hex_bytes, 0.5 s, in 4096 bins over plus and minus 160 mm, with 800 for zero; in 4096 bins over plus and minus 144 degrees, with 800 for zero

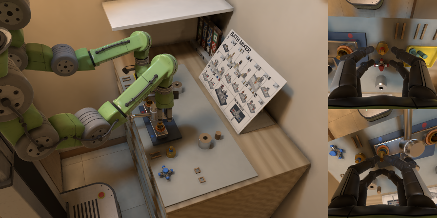R 0 767 691, 0 100 -1, -7 1 100, 5, tips 19 -12 146, 18 9 146, -18 4 146, -18 -7 146. L -96 815 925, 0 100 0, -33 0 95, 37, tips 19 26 147, 18 -26 146, -18 -26 147, -18 26 147. Base. Camera 896, 0 72 69, 100 0 0

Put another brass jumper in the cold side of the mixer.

7F281684C800800800FFF80079E83280088B85780088785880077384D800800800800800800B45800800800800800800800800800800800800800800800
